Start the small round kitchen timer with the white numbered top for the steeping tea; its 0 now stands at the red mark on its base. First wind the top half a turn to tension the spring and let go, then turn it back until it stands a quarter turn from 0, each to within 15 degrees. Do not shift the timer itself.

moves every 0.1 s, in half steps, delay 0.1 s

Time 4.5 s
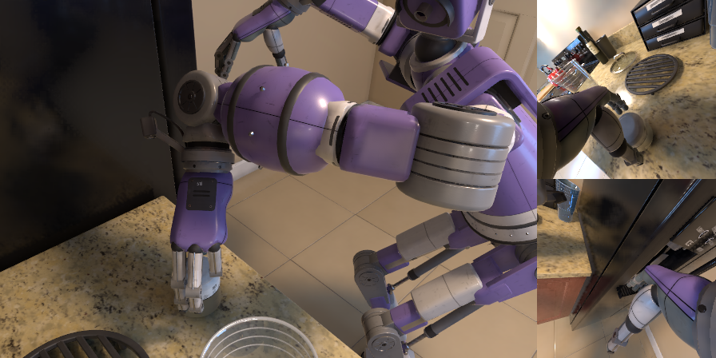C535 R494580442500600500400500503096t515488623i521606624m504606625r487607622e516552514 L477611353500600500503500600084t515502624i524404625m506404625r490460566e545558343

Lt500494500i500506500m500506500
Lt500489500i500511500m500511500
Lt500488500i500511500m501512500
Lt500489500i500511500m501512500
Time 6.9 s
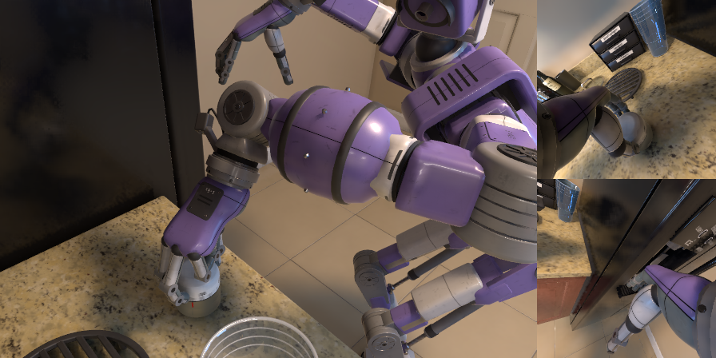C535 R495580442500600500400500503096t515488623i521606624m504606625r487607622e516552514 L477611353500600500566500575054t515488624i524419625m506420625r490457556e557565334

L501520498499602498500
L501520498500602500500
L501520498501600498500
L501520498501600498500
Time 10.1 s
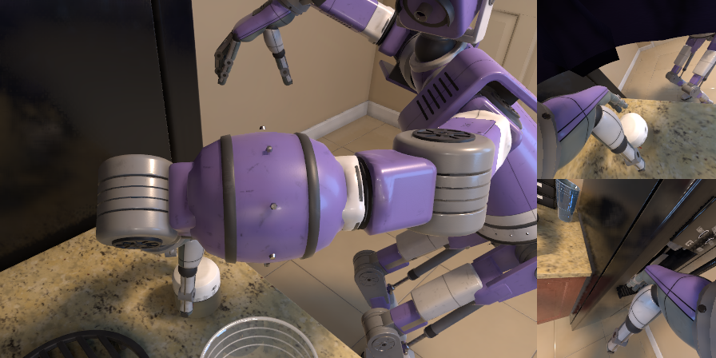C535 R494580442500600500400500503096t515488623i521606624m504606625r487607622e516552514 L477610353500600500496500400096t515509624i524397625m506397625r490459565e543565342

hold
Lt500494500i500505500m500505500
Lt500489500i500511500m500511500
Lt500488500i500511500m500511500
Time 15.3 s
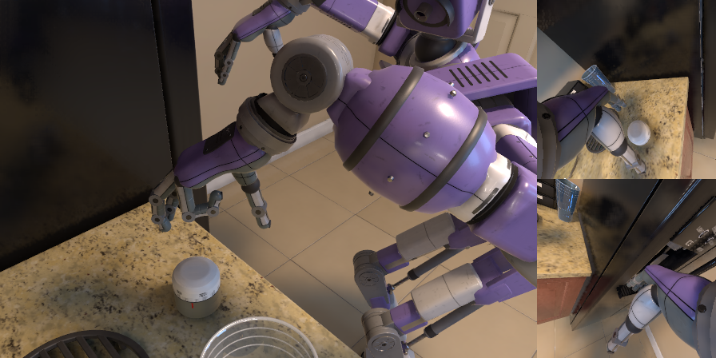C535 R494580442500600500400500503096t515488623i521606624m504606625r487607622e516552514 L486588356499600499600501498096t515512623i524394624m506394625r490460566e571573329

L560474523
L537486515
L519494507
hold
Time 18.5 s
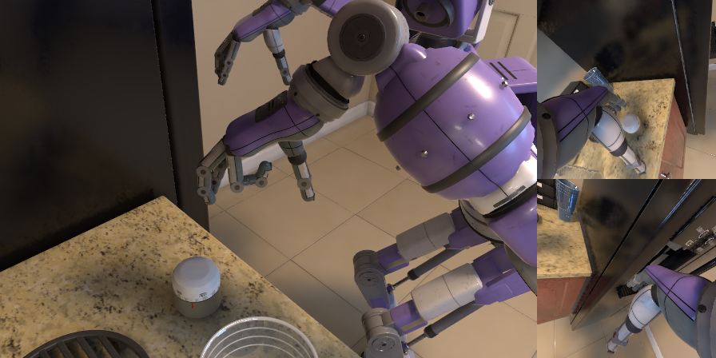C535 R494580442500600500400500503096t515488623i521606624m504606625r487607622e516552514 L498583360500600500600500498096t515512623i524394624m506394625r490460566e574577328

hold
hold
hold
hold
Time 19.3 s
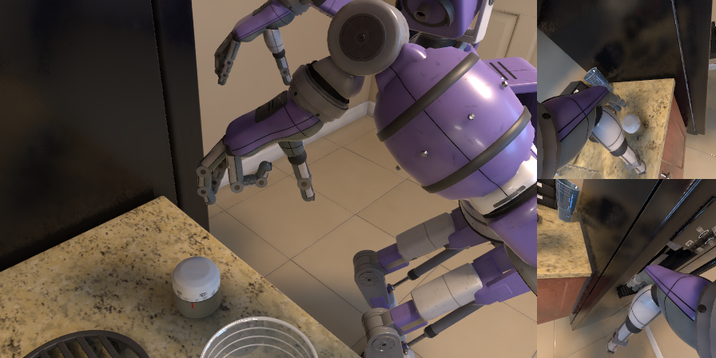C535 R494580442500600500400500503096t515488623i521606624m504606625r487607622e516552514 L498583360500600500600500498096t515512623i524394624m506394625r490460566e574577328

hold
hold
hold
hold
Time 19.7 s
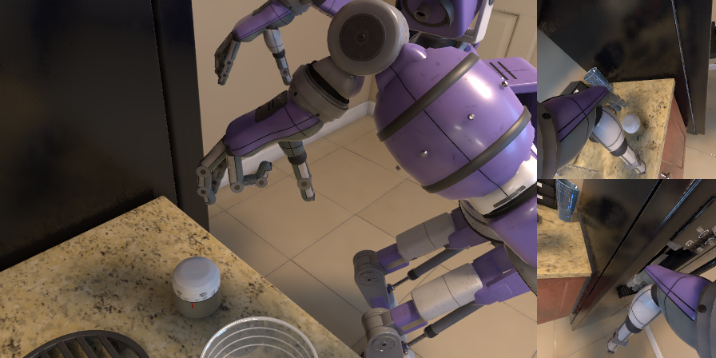C535 R494580442500600500400500503096t515488623i521606624m504606625r487607622e516552514 L498583360500600500600500498096t515512623i524394624m506394625r490460566e574577328

hold
hold
hold
hold
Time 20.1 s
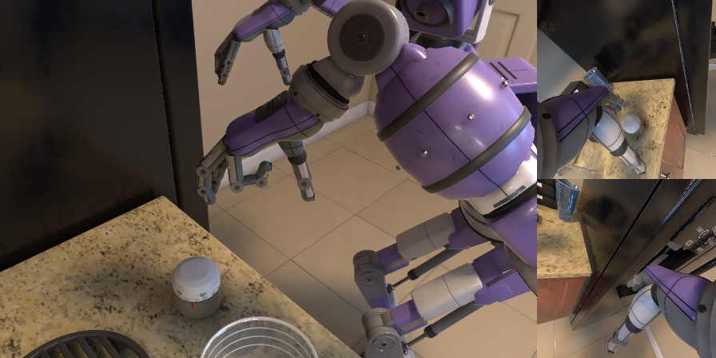C535 R494580442500600500400500503096t515488623i521606624m504606625r487607622e516552514 L498583360500600500600500498096t515512623i524394624m506394625r490460566e574577328

hold
hold
hold
hold
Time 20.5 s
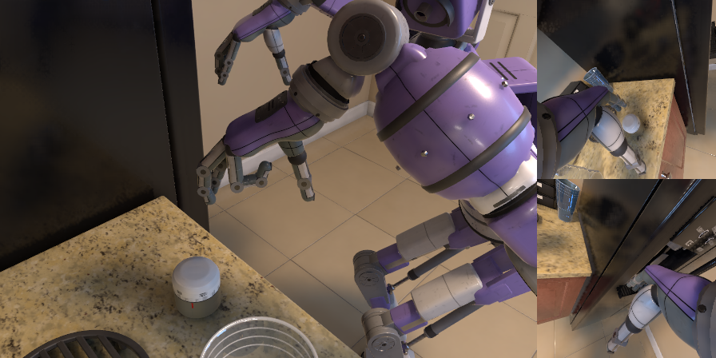C535 R494580442500600500400500503096t515488623i521606624m504606625r487607622e516552514 L498583360500600500600500498096t515512623i524394624m506394625r490460566e574577328

hold
hold
hold
hold
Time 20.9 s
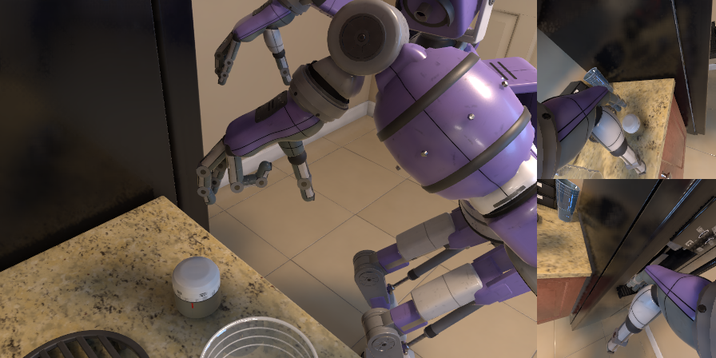C535 R494580442500600500400500503096t515488623i521606624m504606625r487607622e516552514 L498583360500600500600500498096t515512623i524394624m506394625r490460566e574577328

hold
hold
hold
hold
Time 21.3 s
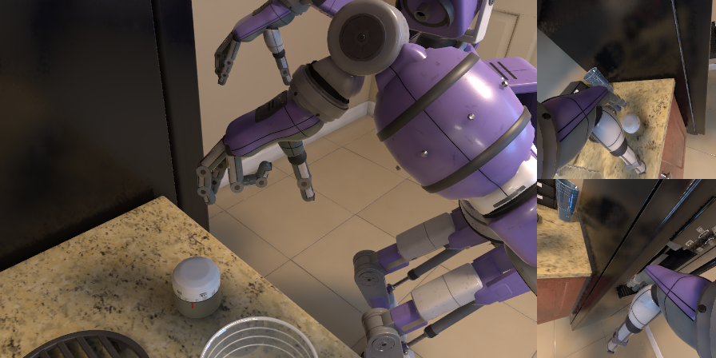C535 R494580442500600500400500503096t515488623i521606624m504606625r487607622e516552514 L498583360500600500600500498096t515512623i524394624m506394625r490460566e574577328

hold
hold
hold
hold
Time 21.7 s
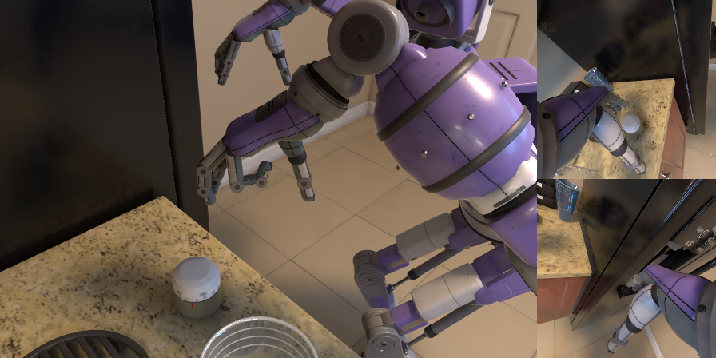C535 R494580442500600500400500503096t515488623i521606624m504606625r487607622e516552514 L498583360500600500600500498096t515512623i524394624m506394625r490460566e574577328

hold
hold
hold
hold
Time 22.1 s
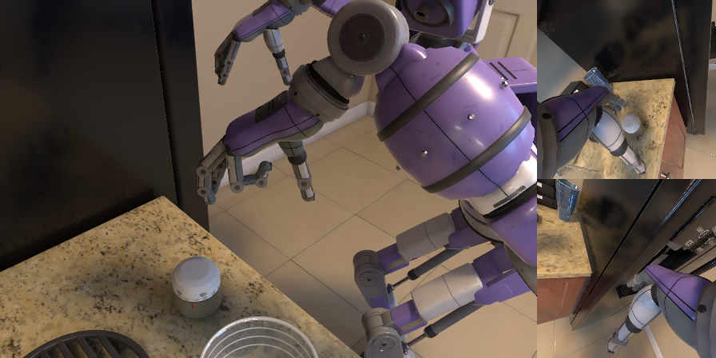C535 R494580442500600500400500503096t515488623i521606624m504606625r487607622e516552514 L498583360500600500600500498096t515512623i524394624m506394625r490460566e574577328

hold
hold
hold
hold
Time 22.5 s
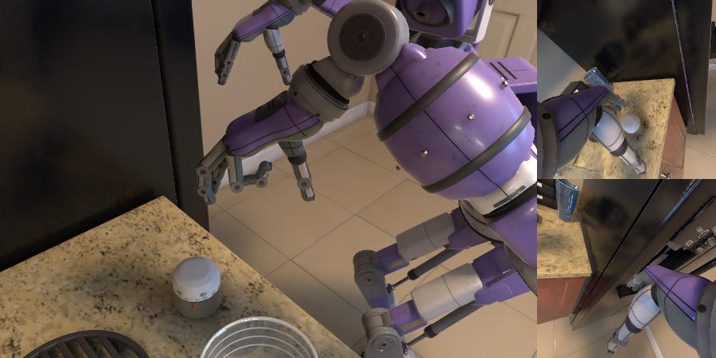C535 R494580442500600500400500503096t515488623i521606624m504606625r487607622e516552514 L498583360500600500600500498096t515512623i524394624m506394625r490460566e574577328

done
